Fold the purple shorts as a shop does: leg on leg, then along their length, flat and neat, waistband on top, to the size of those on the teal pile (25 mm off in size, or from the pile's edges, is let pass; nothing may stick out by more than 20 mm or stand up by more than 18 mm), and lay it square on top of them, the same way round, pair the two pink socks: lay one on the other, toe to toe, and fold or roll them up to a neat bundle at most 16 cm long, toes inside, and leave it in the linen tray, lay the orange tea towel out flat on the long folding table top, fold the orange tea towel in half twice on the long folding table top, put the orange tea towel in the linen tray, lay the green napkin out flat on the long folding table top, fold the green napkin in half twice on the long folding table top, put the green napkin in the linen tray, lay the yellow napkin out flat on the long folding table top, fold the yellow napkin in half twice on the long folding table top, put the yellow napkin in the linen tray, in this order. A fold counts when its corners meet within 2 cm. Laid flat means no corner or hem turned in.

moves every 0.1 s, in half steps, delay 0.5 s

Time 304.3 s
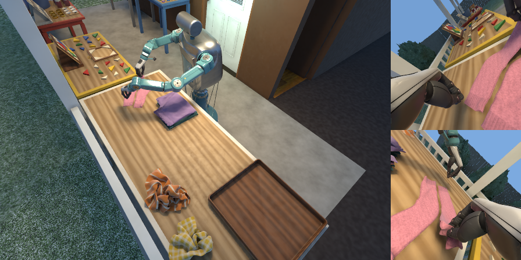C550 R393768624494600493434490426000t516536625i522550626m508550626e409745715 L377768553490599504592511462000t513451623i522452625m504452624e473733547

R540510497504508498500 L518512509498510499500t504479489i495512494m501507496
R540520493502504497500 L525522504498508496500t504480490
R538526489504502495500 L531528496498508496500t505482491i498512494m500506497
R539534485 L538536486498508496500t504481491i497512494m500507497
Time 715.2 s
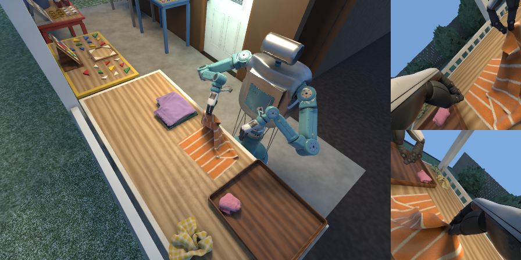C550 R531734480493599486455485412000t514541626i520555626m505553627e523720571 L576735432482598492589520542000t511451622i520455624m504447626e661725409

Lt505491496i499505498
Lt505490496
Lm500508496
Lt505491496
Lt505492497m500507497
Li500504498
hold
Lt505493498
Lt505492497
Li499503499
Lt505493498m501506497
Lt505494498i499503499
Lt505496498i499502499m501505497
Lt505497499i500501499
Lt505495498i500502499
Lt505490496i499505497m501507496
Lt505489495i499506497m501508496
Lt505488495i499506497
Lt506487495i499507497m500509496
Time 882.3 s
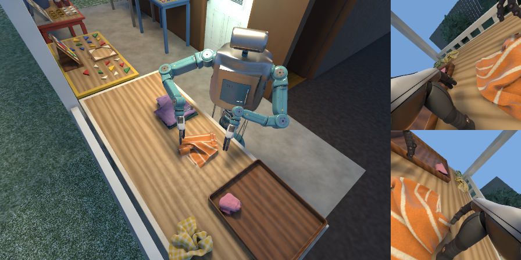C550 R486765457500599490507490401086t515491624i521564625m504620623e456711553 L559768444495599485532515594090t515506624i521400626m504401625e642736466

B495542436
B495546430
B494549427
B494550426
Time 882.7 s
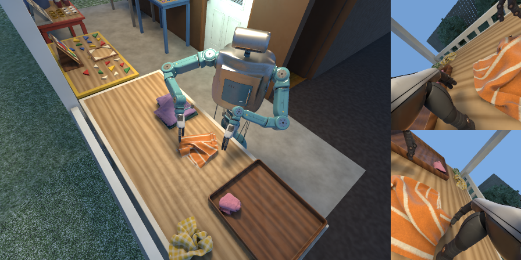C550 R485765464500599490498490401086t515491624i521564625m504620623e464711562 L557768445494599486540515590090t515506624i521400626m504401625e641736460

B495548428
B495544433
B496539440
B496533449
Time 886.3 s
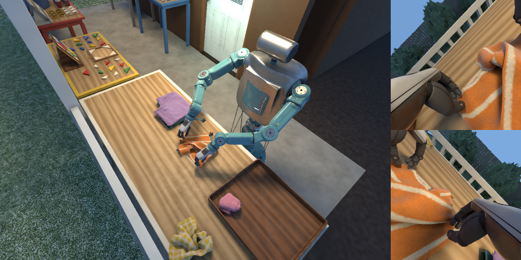C550 R490783469499600498427498432011t516536623i521560625m504563625e525724557 L517784418496600498585504552017t515469624i521438625m504437626e612726433

L515508484
L515506484
L512502484
L510502487
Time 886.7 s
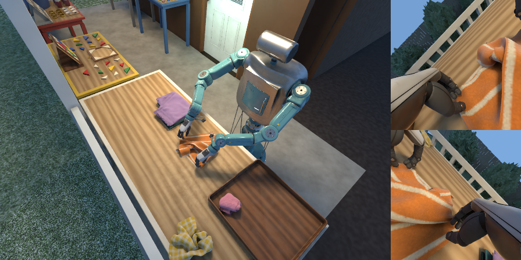C550 R490783469499600498427498432018t515530625i521563625m504563626e525724557 L519787416496600498585504552018t515470624i521437625m504437625e613727433

L506502492
hold
hold
hold
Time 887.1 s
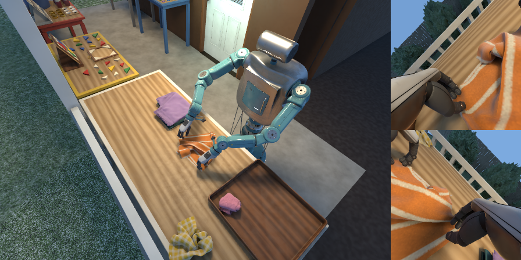C550 R490783470499600498427498432018t515530625i521563625m504563626e525724557 L521788413496600498585504552017t516469624i521437625m504437625e616728431

hold
L502486497
L505470494498502499500e509484482
L507462498500510500500
L507466508500518500500
L508472519500522500500
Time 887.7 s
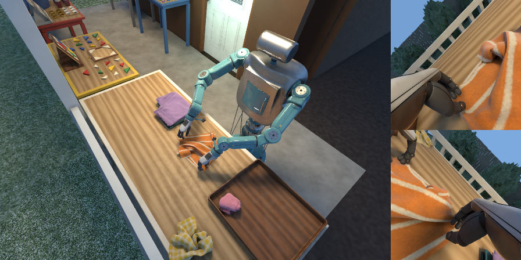C550 R490783470499600498427498432018t515530625i521563625m504563626e525724557 L522788412496600498585504552017t516469624i521437625m504437625e617728430

L510474527500524500500
L511478541500526500500
L513480552500528500500
L515486564500526500500
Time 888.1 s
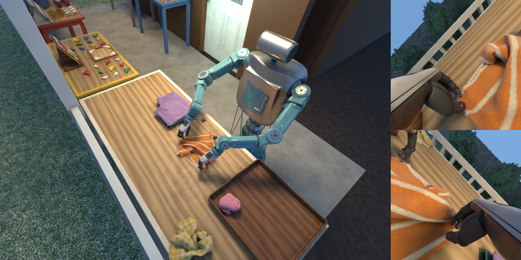C550 R490783469499600498427498432018t515530625i521563625m504563626e525724557 L523782411497600498588504548018t515470624i521437625m504437625e619725426

L513488572500526500500
L512492584503526500500
L510494593503526500500
L509498584500520500500
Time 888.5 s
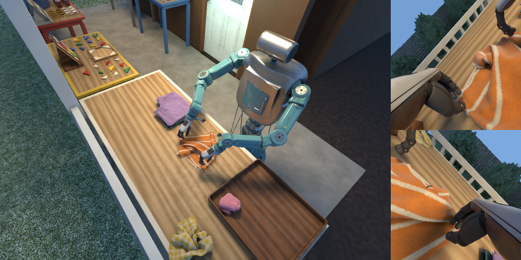C550 R490783469499600498427498432018t515530625i521563625m504563626e525724557 L525777418496600498595505532018t515470624i521437625m504437625e624725422

L507500563500514500500
L505502534e496498502
L500500513
hold
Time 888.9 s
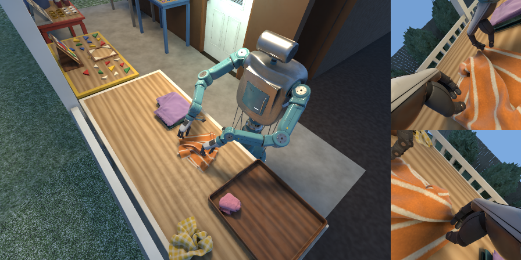C550 R490783469499600498427498432018t515530625i521563625m504563626e525724557 L528775434495600499599505513018t515470624i521437625m504437625e625727422

hold
L501500498500502500500
hold
hold
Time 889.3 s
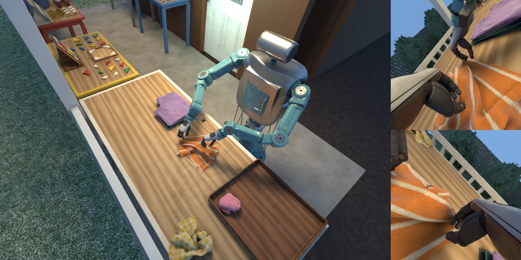C550 R490783469499600498427498432018t515530625i521563625m504563626e525724557 L529774446495600500600505505018t515470624i521437625m504437625e625727423

hold
R498500499502494501500 L498500516500492500500
R496500495502488501500 L495502534501486498500
R496500492500480500500 L491506548501480498500
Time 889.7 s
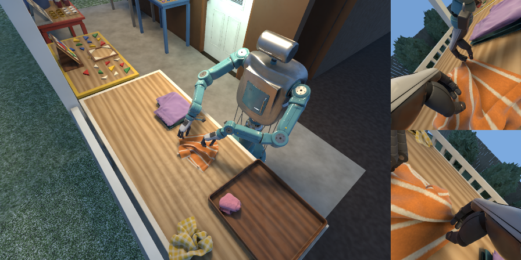C550 R490783469499600498427498432018t515530625i521563625m504563626e525724557 L529774446495600500600505504018t515470624i521437625m504437625e625727423

R497502490500476500500 L491508556500476497500
R497502490500474500500 L492512557500472497500
R499502492500472500500e495488494 L493514552500472497500
R499504494500472500500 L493516545501472498500
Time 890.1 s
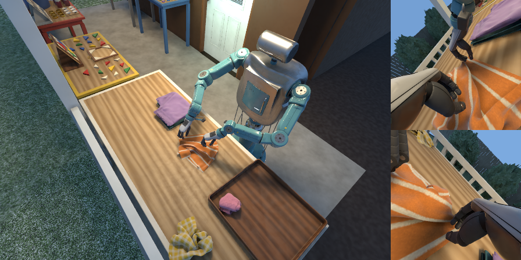C550 R490783469498600499430498429018t515530625i521563625m504563626e525724557 L529775449496600500600504509018t515470624i521437625m504437625e624728425

R497506498500474500500 L494518538501474498500
R497510498500478500500 L498530533501476498500
R498514499500480500500 L500540527498480499500
R501514498500486500500 L500538520498486499500
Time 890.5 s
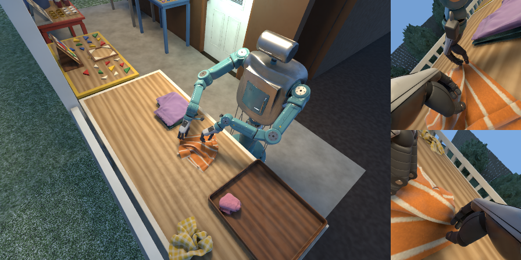C550 R489783467499600499444499417018t515530625i521563625m504563626e525722556 L528777460498600500596502527018t515470624i521437625m504437625e617732433

R500512500500490500500 L499530512500490500500
L499516504
hold
hold
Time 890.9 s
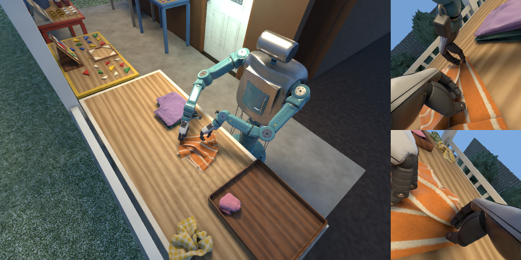C550 R489785467499600499459499409018t515530625i521563625m504563626e525722555 L527783467499600500590501544018t515470624i521437625m504437625e614737442

L500500500
R500502500 L500502500
hold
R500504500 L500502500
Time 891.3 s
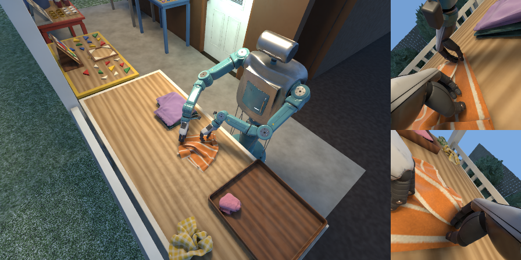C550 R489787467499600499463499407018t515530625i521563625m504563626e525722554 L527787469499600500588501548018t515470624i521437625m504437625e613738444

L500502500
R500504500 L500504500
L500504500
L500504500
Ri501500500
hold
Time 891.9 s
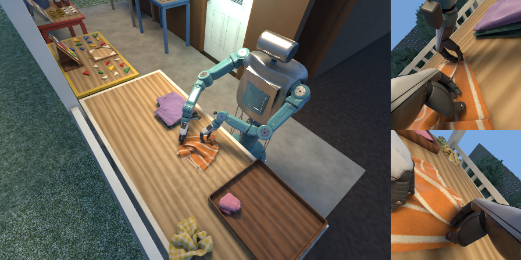C550 R489787467499600499463499407018t515530625i521563626m504563626e526722554 L527787469499600500588501548018t515470624i521437625m504437625e613739445

hold
R504502505501502498500 L502502501500502500500
R508502513501506498500 L504502501500506500500
R510504523500510500500 L508502503500512500500
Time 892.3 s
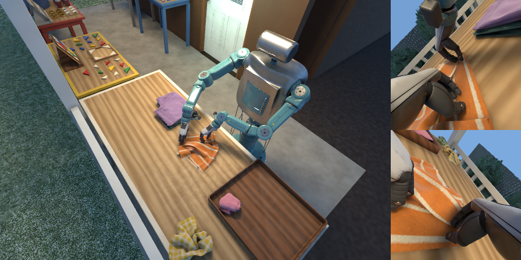C550 R489787467499600499463498407018t515530625i521563625m504563626e526723554 L527788469499600500588501548018t515470624i521437625m504437625e614739445

R514504531500514500500i499500500 L512504504500516500500
R518504536501518498500 L516504505500518500500
R519504537501518498500i499499500 L518504506501518498500
R521504536501518498500 L518504506501518498500
R522504537501518498500 L518504506500520500500t500502501
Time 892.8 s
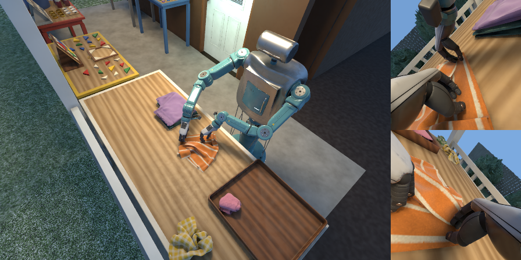C550 R490787468499600499460499408019t515530625i522564626m504563626e525723557 L527788469499600500589501545018t515469624i521437625m504437625e615739444

R523504535501520498500i500498499 L519504504500520500500
R523504535501520498500 L518504506501520498500
R525504534502520501500 L518504506500518497500
R525502534502518501500 L518504506500518500500t499503501
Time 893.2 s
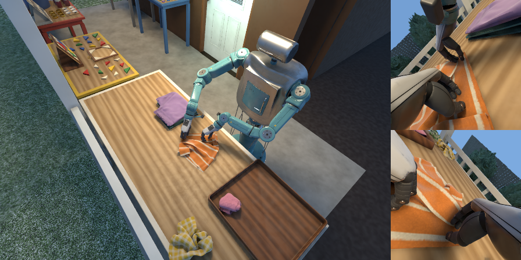C550 R493787475499600499450499414019t515530625i521564626m504563626e524725566 L530788470499600500594501533017t515469624i521437625m504437625e618739440

R526504532501518498500 L519504504500518500500t499503501
R526504532501518498500i501499500 L518504506500518500500
R527502530501518498500 L518504506500518500500t500504500
R527504530503518500500 L518504506501518498500
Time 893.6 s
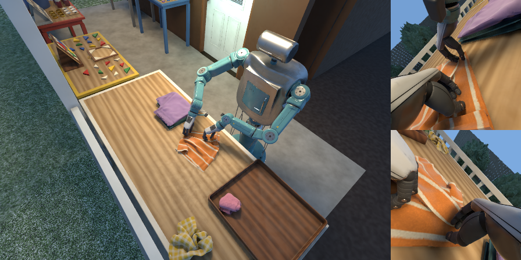C550 R498787482500600499438499421019t515530625i521563625m504563626e524727574 L534788471499600500598501520016t515468624i521437625m504437625e621739436

R528504529502518501500i500498500 L518504503501518498500
R531504528500518500500 L516502505500518500500
R528504526501516498500 L515502504500516500500t501503501
R520504520501514498500 L512504504500512500500
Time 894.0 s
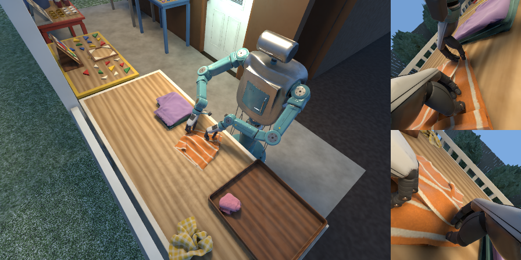C550 R503787489499600499428499430019t515530625i521563625m504563626e526730580 L537788473498600500600502507017t514468625i521437625m504437625e624738433

R513504512i499499500 L508504503500508500500
hold
hold
hold
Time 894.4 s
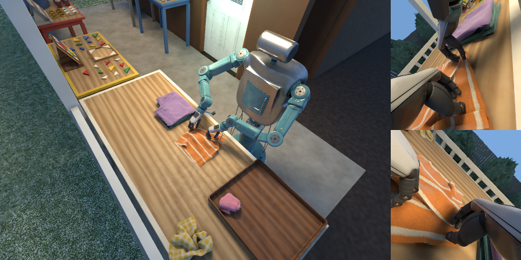C550 R509787494499600499420499440019t515530625i522563625m504563626e528732584 L541788474499600501600501494018t514470624i521437625m504437625e626737430

R505504504503502500500 L503504500501502498500t501502500
R513504510503506500500 L507504500500506500500
R522504517502512501500 L510502503498510499500
R529504522500516500500 L514502505498514499500t501502501
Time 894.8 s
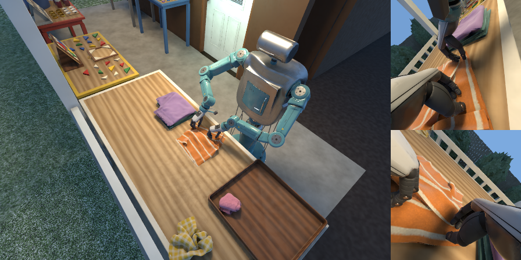C550 R512787496499600499417499444018t515530625i521563626m504563626e528733584 L542788474499600501599501489018t515470625i521437625m504437625e627737430

R535504524501518498500 L516502505500516500500t501501500
R539504525503518500500 L516504505501518498500t500495499i500503500m500501500
R539504525503518500500 L516504505501518498500t501490497i500505498m500503499
R538504523501520498500 L518502506500518500500t501491497i500506498
